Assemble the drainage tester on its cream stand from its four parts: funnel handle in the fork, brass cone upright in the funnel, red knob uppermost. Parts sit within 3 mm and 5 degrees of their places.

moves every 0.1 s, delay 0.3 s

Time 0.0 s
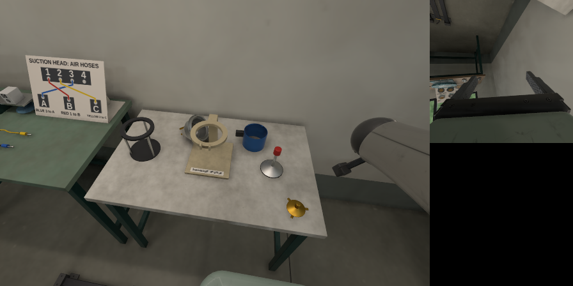C547 R611599327570564531470487594110e534522236

hold
B500503500
B500512500
B500524500
B500536500
B500546500
B500554500
B500559500
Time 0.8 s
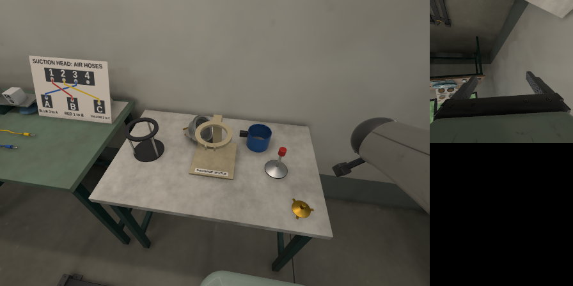C547 R610599327570564531470487594110e534522236

B500563500
B501564500
B501562499
B500558499
B500553500
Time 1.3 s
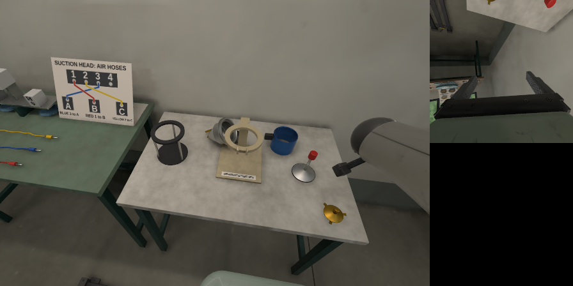C547 R611599327570564531470487594110e535522236

B500545500
B500535500
B500524500
B500513500
hold
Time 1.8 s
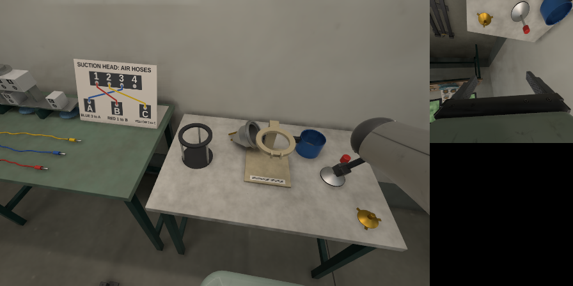C547 R611599327571564531470487594110e535522236

hold
hold
hold
hold
R495503507498499499500
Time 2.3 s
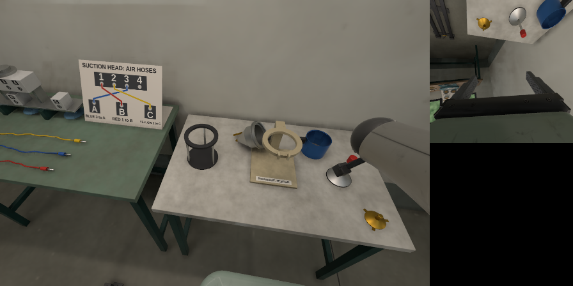C547 R611599327570564531470487594110e535522236

R488506514497497499500
R480511523495495498500
R474514529493493497497
R470517535491492497500
R469517537490491497494
R468517539491491497500
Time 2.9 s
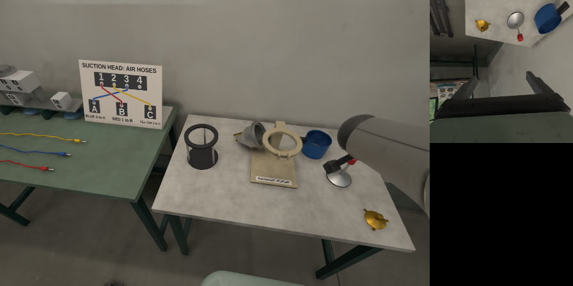C547 R604602335570564531464494593110e538521244

R468518539491491497490
R468519538491491497500
R468519538491491497487
R468519538491491497500
R468519538491491496484
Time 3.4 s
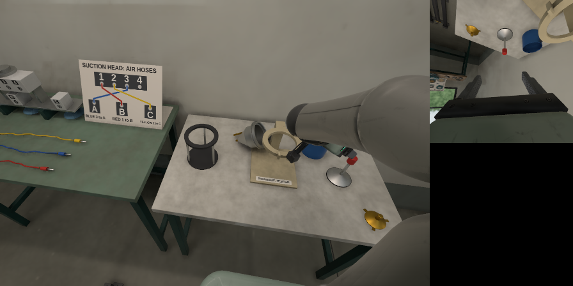C547 R587612355569565531450513585091e544522267

R468519539491491496500
R467518540491491497488
R467516539491491497500
R467516538491491497492
R467518538491491497500
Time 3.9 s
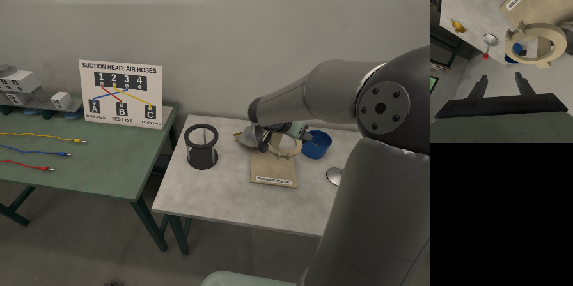C547 R568623377568566531438531572050e545530292

R468519538491490497496
R468519538491490497500
R467518538492491497500
R467518539492491496500
R469517538492491496500
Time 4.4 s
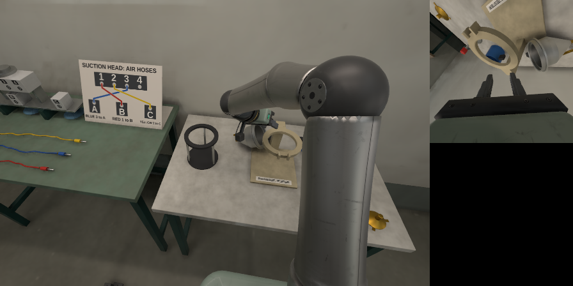C547 R550632398567568530429547553038e540544314

R475518534493492497500
R481517529494493498503
R491513520496495499500
R499510511499497500497
R502505504500499500500
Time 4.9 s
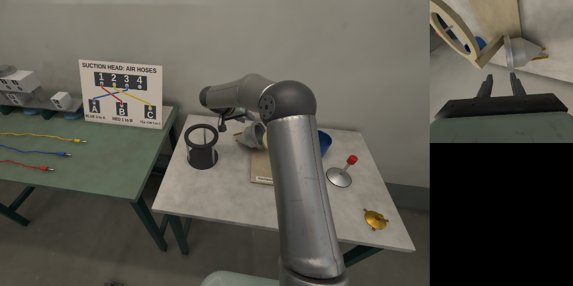C547 R534642418567568530426558533038e532564330

hold
hold
hold
hold
hold
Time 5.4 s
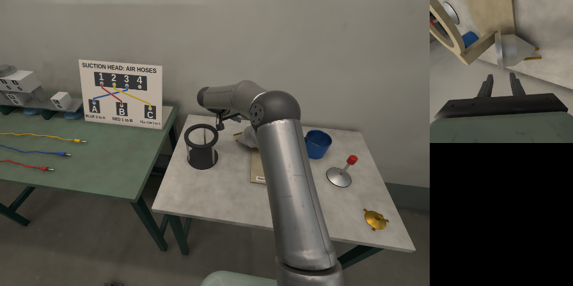C547 R533646422566569530425560529036e531567332

R505504502
R511509505
R517516508
R521520509e511513508
R520519508e511512507
R517516506e508509505
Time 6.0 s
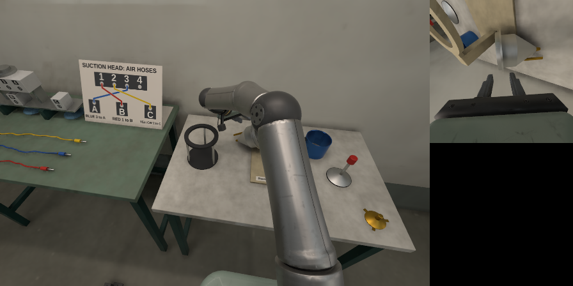C547 R536649424566569530425560529036e533570334

R512512505e505507504
R508509504e503505502
Re502503501
hold
hold
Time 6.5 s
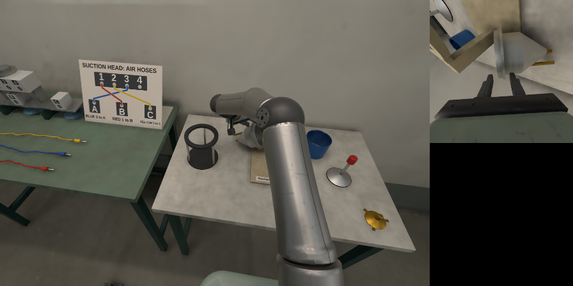C547 R545658428566569530425560529036e537575337

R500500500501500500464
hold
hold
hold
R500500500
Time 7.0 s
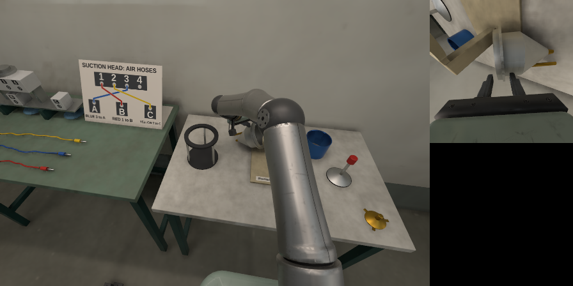C547 R546658428566568531425559530016e537575337

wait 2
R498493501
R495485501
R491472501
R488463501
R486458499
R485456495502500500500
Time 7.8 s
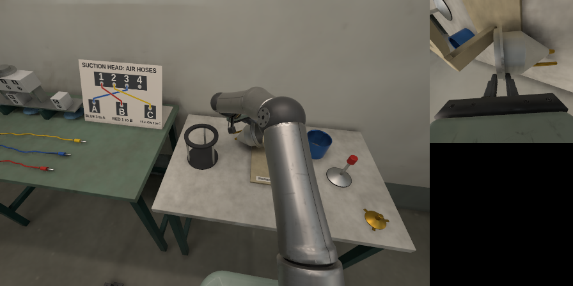C547 R544652428566568531425559530019e536572335

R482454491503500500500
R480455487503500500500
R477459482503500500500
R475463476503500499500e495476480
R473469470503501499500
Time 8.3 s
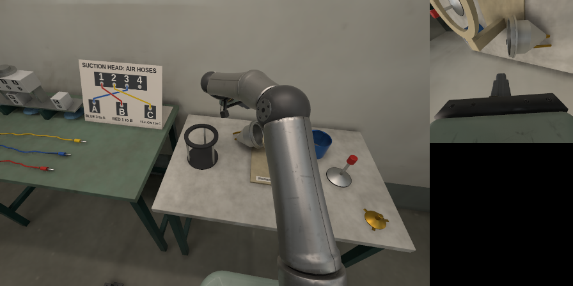C547 R534627425566567534425558532000e533560327

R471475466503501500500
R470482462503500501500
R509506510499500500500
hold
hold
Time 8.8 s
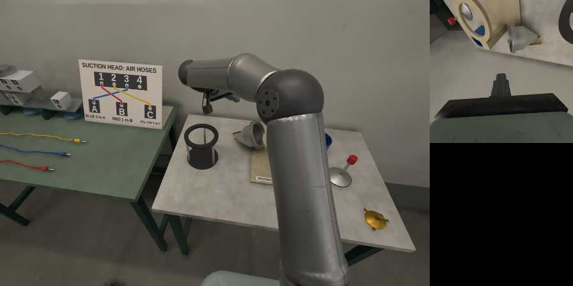C547 R519611407566565538425556535000e529546314

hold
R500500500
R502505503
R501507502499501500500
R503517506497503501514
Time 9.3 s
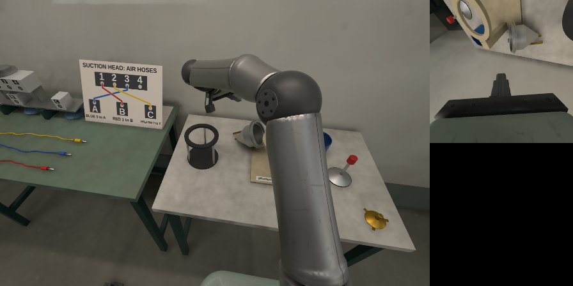C547 R524615414566565536425557534000e530550318

R506529510494504502512
R507537513493505502536
R509543516492506502500
R509545516492506502500
R509539514493505502500
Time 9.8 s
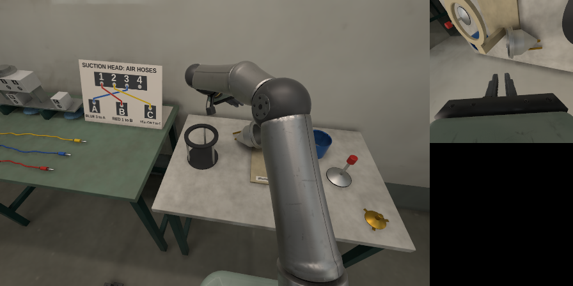C547 R526626418567569527426558534019e529560327

R508530510495504502500
R507518506
R506510502
hold
hold
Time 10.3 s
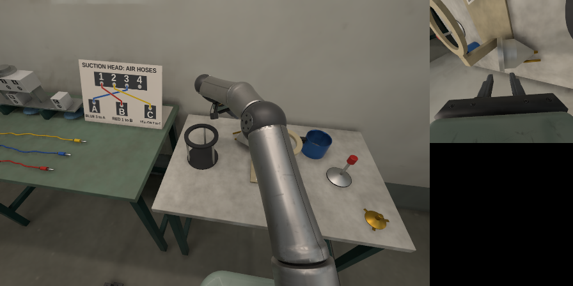C547 R531645425566574513427559534036e528578337

R500500501
hold
R500500500
R501501500
R506505501
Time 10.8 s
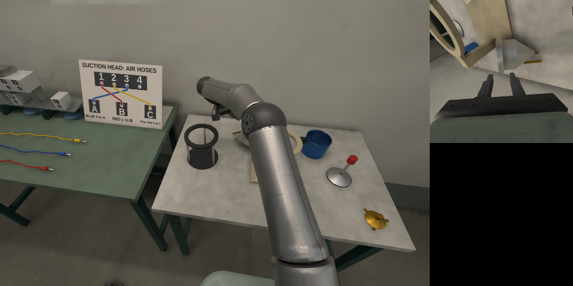C547 R532646425566574514427559534036e528578337

R511511502
R517518502e512507505
R519522502499500500500
R518520503
R515515503
R511512502
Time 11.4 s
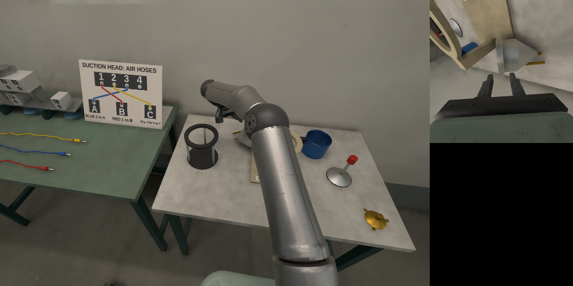C547 R538652426566574513427559534036e533581339

R508507501
hold
R501500500
R500501500500500500464
hold
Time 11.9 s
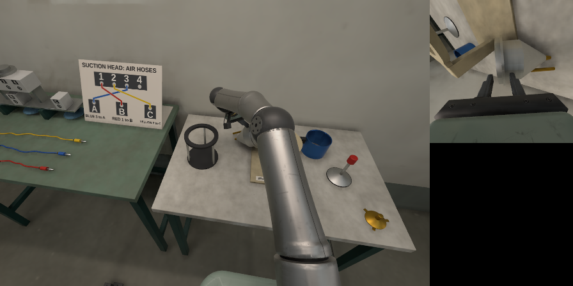C547 R544658427566574513427559534036e535583340

R500500500
hold
hold
hold
R498494501
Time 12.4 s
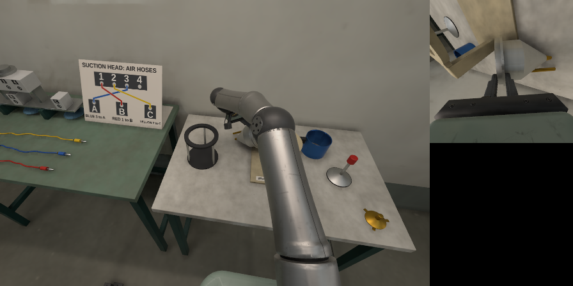C547 R544659427566574513427559533017e535583340

R497487501
R495477502
R493472502
R493475502
R495481501
R497489500
hold
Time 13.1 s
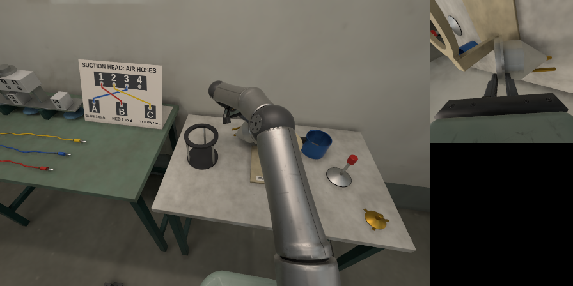C547 R542649428566574513426559533017e533580339

hold
hold
R497492498
R495484496501501499500
R491475493
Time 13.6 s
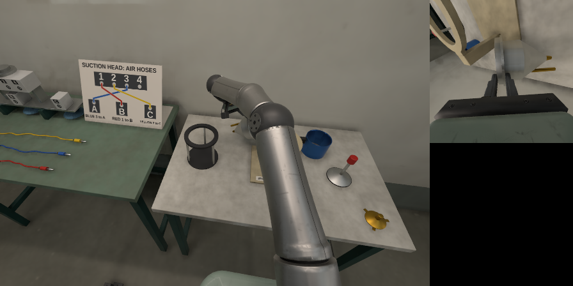C547 R541646428566574513427559533017e533579338

R488469491500501499500
R484461486500502499500
R480456482501503500500
R475456478501503500500
R471461476500503499500
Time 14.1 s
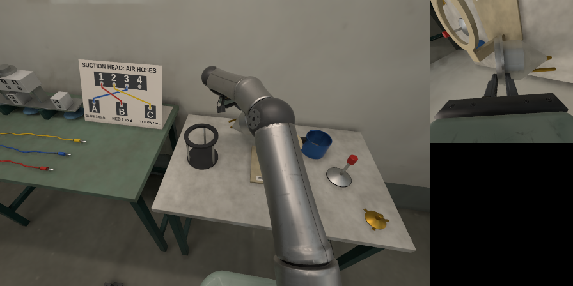C547 R535632423566574511428560535017e530572334

R469469472500503499500e491481486
R468475468501503500500
R466481466501503500500
R463487464500503499500
R462492462500503499500
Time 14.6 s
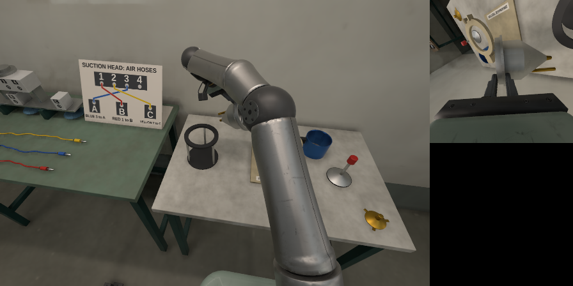C547 R520613409567574508430559540017e525560326

R463495460500503499500
R463498460500504499500
R463502461500504500500
R465510463500503500500
R467519466500503499500
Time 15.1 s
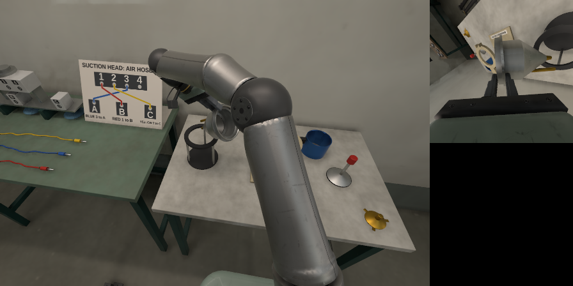C547 R499609388568574504433559544017e518552318

R469531473500503499500
R473539479500503499500
R480545486500503499500
R485550491e488523514
R489551496500502500500e490526515
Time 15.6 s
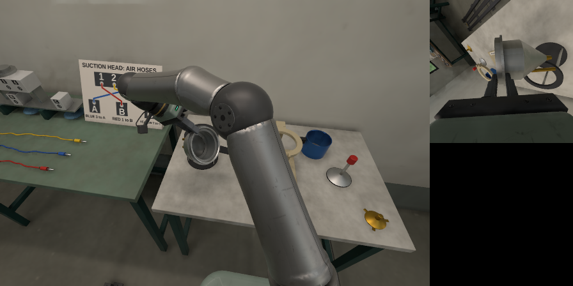C547 R482623371568574500435559548017e509554316

R492549498
R495543498502500499500
R497535496504498498500
R499525494505497498500
R500517493506496498500
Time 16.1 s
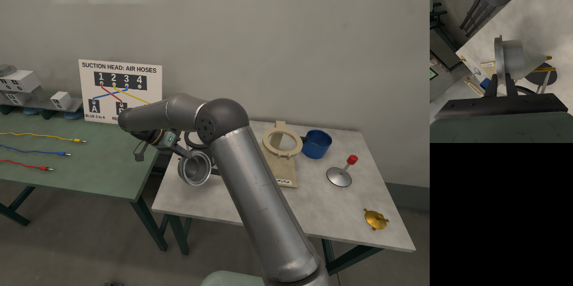C547 R476650368568573500437558551017e503567323

R501510493508495498500
R501506492509495498500
R501505492508495498500
R502504493508496498500
R501503494506497498500
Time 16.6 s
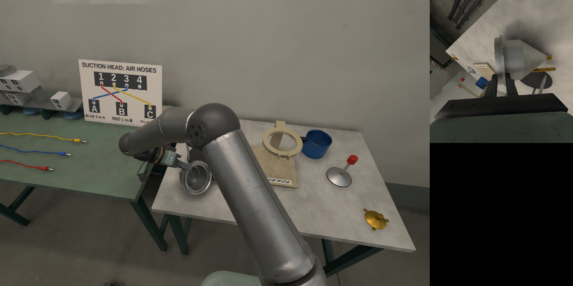C547 R476660365569571516434553553017e500566320

R500502496503498499500
hold
hold
hold
R500499500500500499500
